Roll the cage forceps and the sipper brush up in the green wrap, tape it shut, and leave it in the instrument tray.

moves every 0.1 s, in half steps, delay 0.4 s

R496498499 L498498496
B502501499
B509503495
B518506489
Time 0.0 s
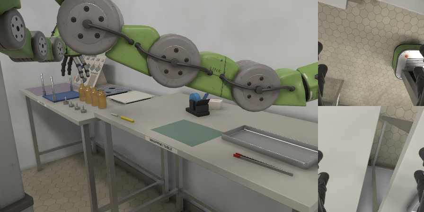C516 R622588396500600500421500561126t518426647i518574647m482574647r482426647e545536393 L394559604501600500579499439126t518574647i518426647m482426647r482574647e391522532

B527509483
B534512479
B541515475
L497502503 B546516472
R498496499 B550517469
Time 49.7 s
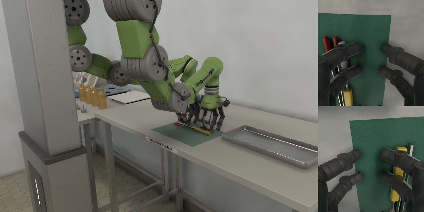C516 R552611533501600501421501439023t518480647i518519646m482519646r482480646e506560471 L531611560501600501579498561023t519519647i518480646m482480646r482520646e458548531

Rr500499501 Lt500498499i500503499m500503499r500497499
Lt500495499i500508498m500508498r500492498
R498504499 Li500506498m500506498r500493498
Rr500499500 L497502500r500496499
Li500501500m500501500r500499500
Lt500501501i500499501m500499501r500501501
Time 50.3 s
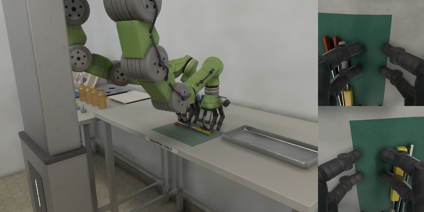C516 R552611533501600501421501439023t518480647i518519646m482520646r482480647e506560471 L531611560501600500579499561021t519519646i518482646m482482646r482519646e458548532

Lr500502501
Ri500501501 Lr500502501
Rt500501500m500500501r500501500 Li500499501m500499501
Rt500505500i500495500m500495500r500505500 L498502499t500497499i500505499m500505499r500495499
R498502499 Lt500491497i500513495m500513495r500487495
Rt500505500i500495500m500495500r500505500 Lt500486494i500520491m500520491r500479491
Rt500505500i500495500m500495500r500505500 Lt500488495i500517492m500517492
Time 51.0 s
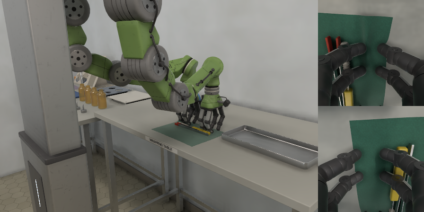C516 R552611533500600501421501439023t518480647i518520647m482520647r482480647e507560471 L531611560501600501579499561014t518515646i518486645m482486645r482515645e458548531

Rt500505500i500495500m500495500r500505500 L498500499t500490496i500513494m500513494r500487494
Rt500505500i500495500m500495500r500505500 L498502499
Rt500505500i500495500m500495500r500505500 Li500512495m500514494r500486494
Rt500505500i500495500m500495500r500505500 Lt500491496
Rt500505500i500495500m500495500r500505500 Li500513494
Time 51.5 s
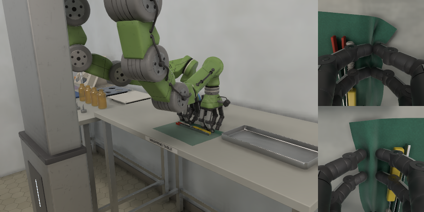C516 R552611533500600500421501439009t518488647i518513646m482513647r482487647e507560471 L531611560501600500579499561000t518509643i518495642m482495642r482505642e458548531

Rt500505500i500495500m500495500r500505500 Lm500515493r500485493
Rt500506500i500494500m500494500r500506500 Lt500491497i500512494
Rt500502499i500498499m500493499r500507499
Rt500507496i500491496m500491496r500508496 Lt500491496i500513494m500516492r500484492
Rt500514493i500481491m500482491r500518491 Lt500490495
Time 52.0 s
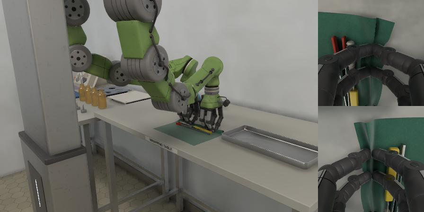C516 R552611533501600501421501439000t518493648i518509648m482508647r482492647e506560471 L531611560501600501579499561000t518506643i518498642m482495643r482505643e458548531

R498504496t500520490i500474486m500474485r500526485 Li500514493m500517492r500483492
Rt500521490i500472486m500473485r500527485
hold
Ri500472485
Rt500520489r500527485
R498500499 L497502498
R498496496 L496496499
R498490496 L496492499r500483491
R497486498 L495488496t500489495i500515492m500517491
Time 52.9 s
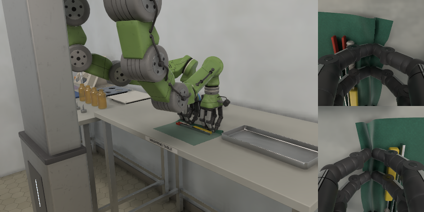C516 R552611533501600501421501439000t518494648i518508648m482507648r482493648e506560471 L531611560501600500579499561000t519505644i518498643m482495644r482505644e458548532

R495486496 L497486495
R495486496 L495484496
R498490496 L497488498m500517491r500483491
R498494499
R498500499 L498502499t500500503i500498504m500500503r500500503
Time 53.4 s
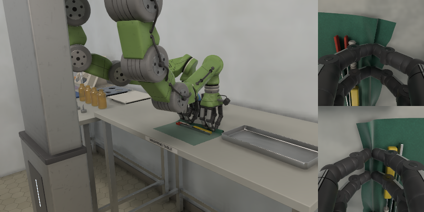C516 R552609533500600501421501439000t518494648i518508648m482507648r482493648e506559471 L530609560501600500579499561000t519505644i518498643m482496644r482504644e458548531

hold
Lt500498502i500500503m500502502r500498502
L498498499t500494499i500505500m500505499r500494499
L498498499t500493497i500509496m500509496r500491496
Lt500487493i500518490m500518490r500482490
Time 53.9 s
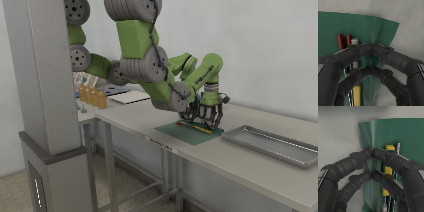C516 R551608532500600500421501439000t518494648i518508648m482507648r482493648e506559471 L530608559501600500579499561000t519506646i518496646m482495646r482505646e457548531

Lt500481490i500526485m500526485r500474485
Lt500482490
Li500524486
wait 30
L500498500r500476486
L503500502t500489493i500517490m500517490r500483490
L505500504t500502498i500501497m500501497r500499497
L505500504t500512499i500488499m500488499r500512499
L503502502t500513500i500486500m500487500r500513500
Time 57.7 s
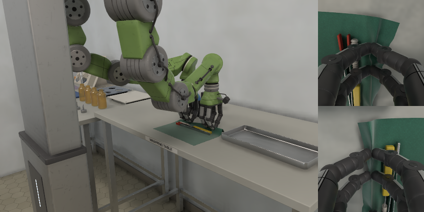C516 R551608532500600500421501439000t518494648i518508648m482507648r482493648e506559471 L530608560501600501579499561000t519504647i518496647m482496647r482504647e457548531

L503502502t500510501
Li500494501r500506501
hold
hold
hold
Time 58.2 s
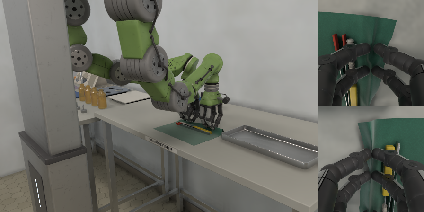C516 R551608532500600500421501439000t518494648i518508648m482507648r482493648e506559471 L531609561501600500579499561009t519513646i518489646m482488646r482512646e459547532

hold
L500498497
hold
hold
L497498498
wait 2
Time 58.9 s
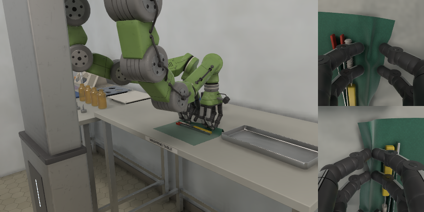C516 R551608532500600500421501439000t518494648i518508648m482507648r482493648e506559471 L532609561501600501579499561019t519518647i518483646m482483647r482517647e459547532

hold
L500500500
L500502500
L498502499
L497502498
L497502498
L498504499
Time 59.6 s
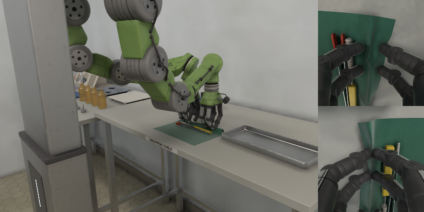C516 R551608532500600500421501439000t518494648i518508648m482507648r482493648e506559471 L532609561501600501579499561019t519518647i518483646m482483647r482517647e459547532

hold
L498502499
L497502498
L497504498
hold
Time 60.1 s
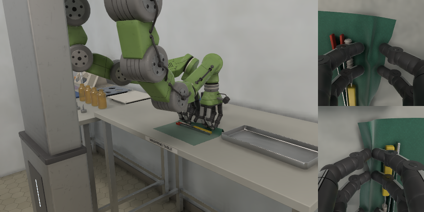C516 R551608532500600500421501439000t518494648i518508648m482507648r482493648e506559471 L532610561501600501579499561019t519518647i518483646m482483647r482517647e459548532

L498502499
hold
hold
L498498499m500499501
hold
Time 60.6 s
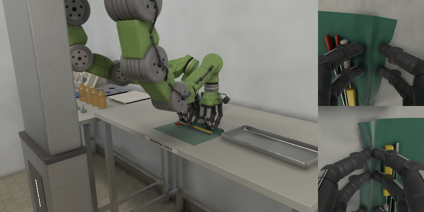C516 R551608532500600500421501439000t518494648i518508648m482507648r482493648e506559471 L532611560501600500579499561019t519518647i518483646m482483646r482517647e459548532

hold
Lm500499500
hold
hold
hold
Lm500499500
hold
hold
hold
Lm500501500
hold
hold
hold
hold
Lm500499500
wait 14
Lt500499500m500501500
L498500499t500495500i500505500m500505500r500495500
hold
L498502499t500495500i500505500m500505500r500495500
Lt500495500i500505500m500505500r500495500
Lt500495500i500505500m500505500r500495500
Lt500495500i500505500m500505500r500495500
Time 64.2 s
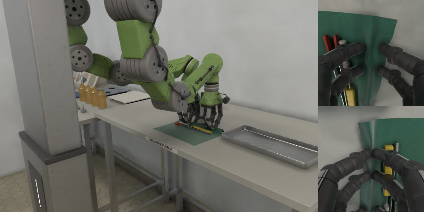C516 R551608532500600500421501439000t518494648i518508648m482507648r482493648e506559471 L532611560501600501579499561017t519516647i518483647m482483647r482517647e459548532

Lt500495500i500505500m500505500r500495500
L497502500t500494500i500505500m500505500r500495500
Lt500494500i500505500m500506500r500495500
Lt500498499i500502499m500507499r500493499
Lm500506499
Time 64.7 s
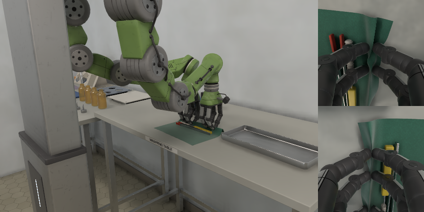C516 R551608532500600500421501439000t518494648i518508648m482507648r482493648e506559471 L532611560501600501579499561000t519508647i518491647m482491647r482508647e459548532

Lt500490495i500513494m500513494r500487494
Lt500484493i500521490m500521489r500479489
Lt500480490i500527486m500527484r500473484
Lt500480490
L498498499
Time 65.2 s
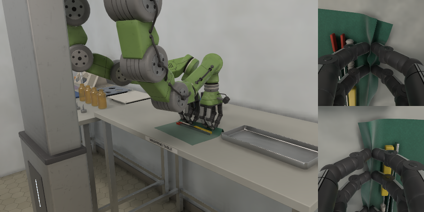C516 R551608532500600500421501439000t518494648i518508648m482507648r482493648e506559471 L532610561501600501579499561000t518507648i518491648m482492649r482507649e459548532

L494498498
L492496497
L491494495
L491490495
L494490495
L495490496500498503500
hold
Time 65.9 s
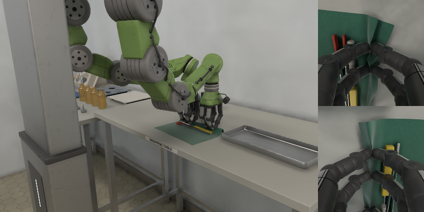C516 R551608532500600500421501439000t518494648i518508648m482507648r482493648e506559471 L531610560501600500579499561000t518506648i518491647m482493648r482507648e459548532

L498498499500500500500
hold
hold
hold
R495496496 L495496496
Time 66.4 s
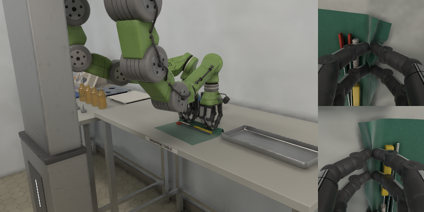C516 R551608532500600500421501439000t518494648i518508648m482507648r482493648e506559471 L530608560500600501579500562000t518506648i518491647m482493648r482507648e458547531

R494494495 L492492497
R492494494 L491492495
R491496493 L491492495
R491498493 L491494493
R491498493 L491494493
R491496493 L491496493
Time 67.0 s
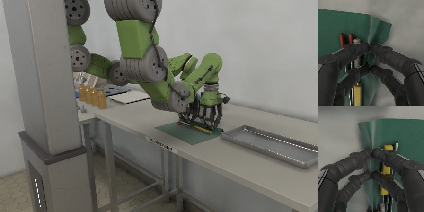C516 R551607532500600501421501439000t518494648i518508648m482507648r482493648e506559470 L530608559500600500579499561000t518506648i518491647m482493648r482507648e457548531

R491498493 L489496491
R489498491 L488496493
R489498491 L488496493
R489498491 L488498493
R490498490 L491498493
